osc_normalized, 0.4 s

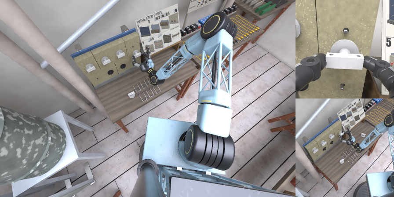R 722 392 244, 76 66 -1, 66 -76 1, 53, tips 0 -40 175, 30 95 177, 0 37 178, -30 94 176. Base. Camera 0 211 1017, 41 6 -91, 14 -99 0

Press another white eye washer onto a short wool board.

[0.040, 0.036, 0.180, -0.006, -0.001, -0.016, 0.49, 0.000, 0.000, 0.000, 0.000, 0.000, 0.000, 0.000, 0.000, 0.000, 0.000, 0.000, 0.000, 0.000, 0.000, 0.000]
